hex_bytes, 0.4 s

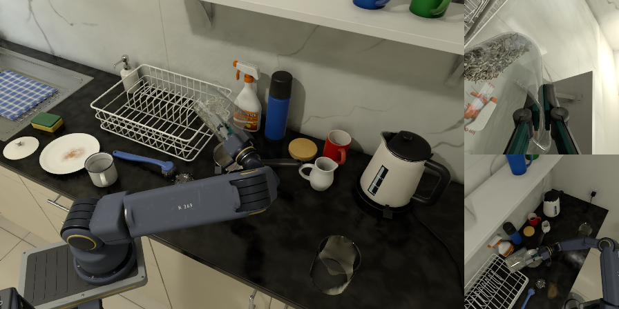R -40 643 768, -56 -20 80, -56 -62 -55, 3. Camera 1700, 0 72 70, 100 -1 0

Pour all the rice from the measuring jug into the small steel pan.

85B7A9759734706809FED
